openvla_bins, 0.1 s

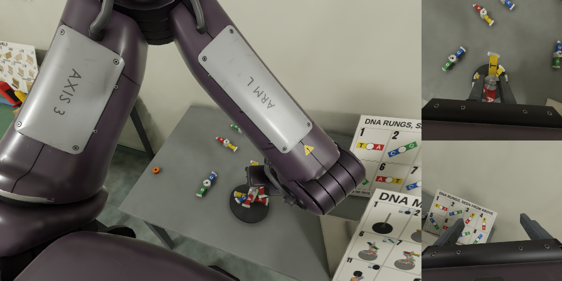R 797 82 143, 8 -58 81, 90 -31 -31, 110. L 141 106 493, -2 24 97, 100 -4 3, 27. Base. Head 26 47. Camera 620, 0 -68 -73

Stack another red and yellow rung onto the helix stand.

128 128 128 128 128 128 255 128 129 129 128 128 128 0 128 128 128 128 128
